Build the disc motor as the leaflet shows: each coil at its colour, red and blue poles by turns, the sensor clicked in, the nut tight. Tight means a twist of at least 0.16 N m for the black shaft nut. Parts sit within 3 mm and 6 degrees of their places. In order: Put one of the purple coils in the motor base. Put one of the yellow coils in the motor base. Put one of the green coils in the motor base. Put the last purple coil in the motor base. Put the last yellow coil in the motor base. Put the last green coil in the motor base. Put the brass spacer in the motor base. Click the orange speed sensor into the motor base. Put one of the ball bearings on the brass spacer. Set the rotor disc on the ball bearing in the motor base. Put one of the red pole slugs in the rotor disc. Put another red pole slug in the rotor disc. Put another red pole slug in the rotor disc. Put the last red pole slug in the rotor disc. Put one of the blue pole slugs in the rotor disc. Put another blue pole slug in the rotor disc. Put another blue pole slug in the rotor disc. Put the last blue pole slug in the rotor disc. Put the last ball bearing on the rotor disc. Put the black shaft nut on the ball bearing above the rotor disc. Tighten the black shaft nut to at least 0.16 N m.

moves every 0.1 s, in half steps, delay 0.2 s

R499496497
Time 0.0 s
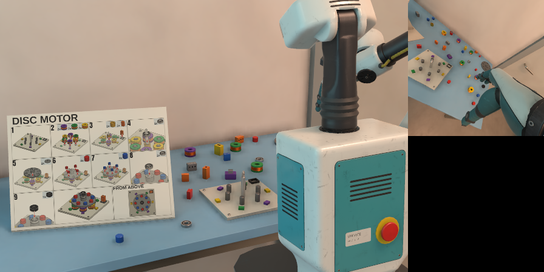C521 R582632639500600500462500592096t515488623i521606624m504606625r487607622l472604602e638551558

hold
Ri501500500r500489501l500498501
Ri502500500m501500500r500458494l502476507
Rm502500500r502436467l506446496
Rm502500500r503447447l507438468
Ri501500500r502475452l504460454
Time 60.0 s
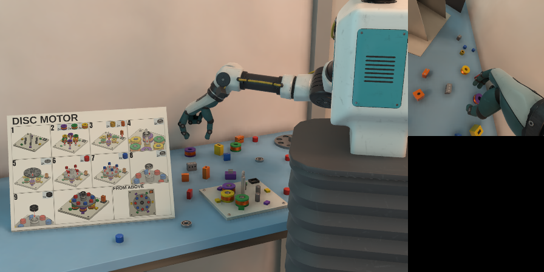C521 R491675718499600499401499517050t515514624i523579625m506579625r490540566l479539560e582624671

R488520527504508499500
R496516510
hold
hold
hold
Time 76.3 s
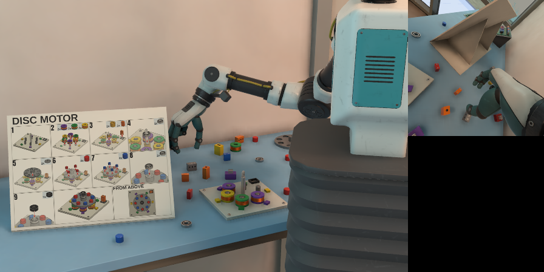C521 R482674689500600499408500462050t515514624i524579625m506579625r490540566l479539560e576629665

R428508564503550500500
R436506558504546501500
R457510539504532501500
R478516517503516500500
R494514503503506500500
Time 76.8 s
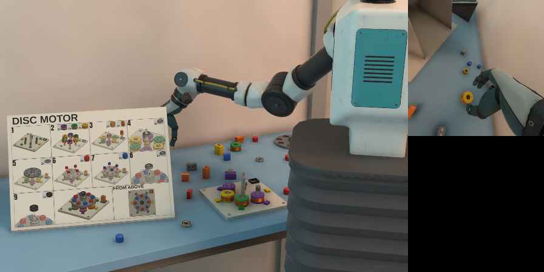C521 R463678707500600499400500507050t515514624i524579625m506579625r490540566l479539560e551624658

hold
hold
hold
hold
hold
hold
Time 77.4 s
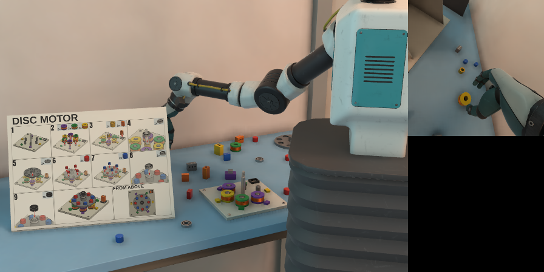C521 R461680708500600500401500511050t515514624i524579625m506579625r490540566l479539560e546622657

R506494497
hold
hold
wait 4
R501512499
R501530499
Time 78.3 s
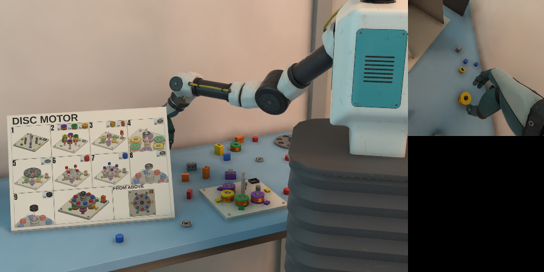C521 R462680708500600500401500511050t515514624i524579625m506579625r490540566l479539560e547622657

R501540499
R501538499
R501534499501500499500
R503526497
R501512496
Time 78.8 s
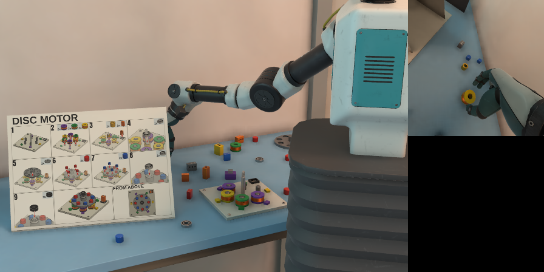C521 R461689709500600500401500511050t515514624i524579625m506579625r490540566l479539560e543620656

hold
hold
Rt500507500i500494500m500495500
Rt500512500i500488500m500488500
hold
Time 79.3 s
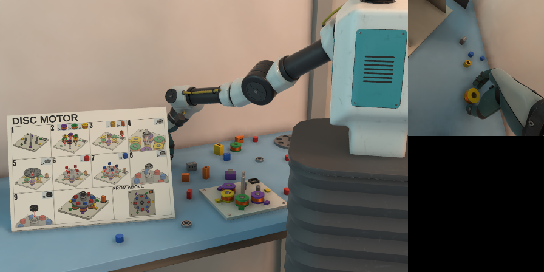C521 R461693709500600500401500511050t515514624i524579625m506579625r490540566l479539560e538615655

Rt500503500i500499500m500499500
Rt501507498i499498499m500499499r500501498l500500498
Rt501514497i499495499m500497498r500500497
Rt501516496i499493498m500494498l501500497
Ri499491498m500493498r500500497
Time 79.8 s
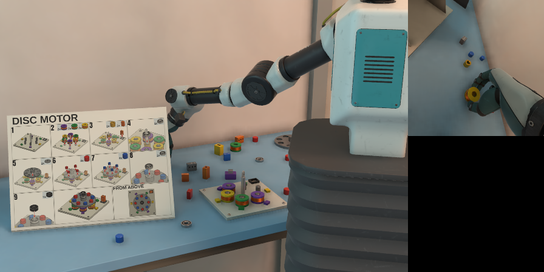C521 R461693709500600500401500511033t515523624i524571625m506571625r490540566l479539559e538615655

Rt501514497i499490498r500500497l501501497
Rm500493498r500500497
Rr500500497l500500498
Rr500500497l500500498
hold
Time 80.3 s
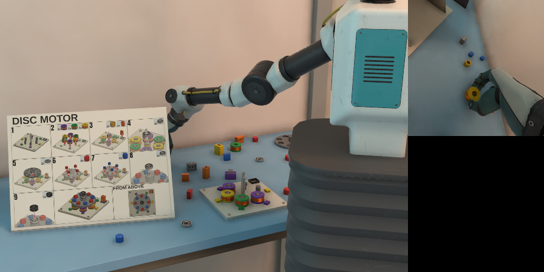C521 R461693709500600500401500511029t515526624i524570625m506569624r490540561l479540555e538615655

R504494496
R506492494i499492498r499501498l500501498
hold
hold
hold
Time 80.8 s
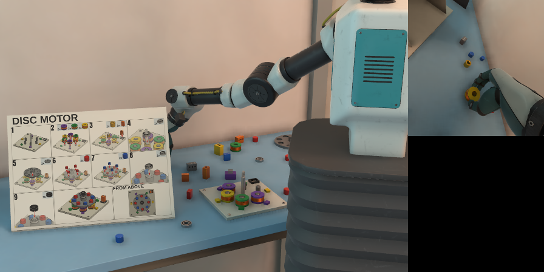C521 R461693709500600500401500511029t515526624i524570625m506569624r490540558l479540552e539616655

R504468496r500502499l500501499
R508440494
R520428485
R529428478
R536438471499504501500
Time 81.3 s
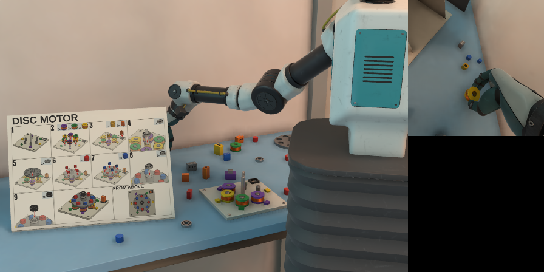C521 R462685708500600500401500511029t515526624i524570625m506569624r490542556l478542551e545622656

R547452462499516501500
R558466454497524500500
R570476445497526500500
R579484438497526500500
R582490435499526499500
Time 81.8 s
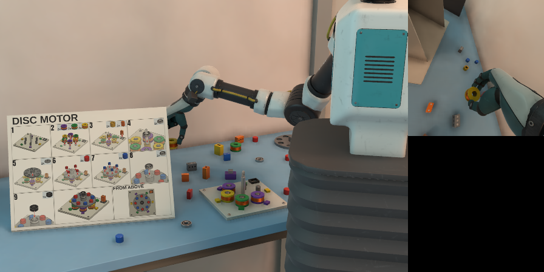C521 R475673699500600500403500524029t515526624i524570625m506569624r490542556l478542551e566633657

R582492435499526499500
R585492435497526500500
R585492435497526500500
R585492435499526499500
R582492435499524499500
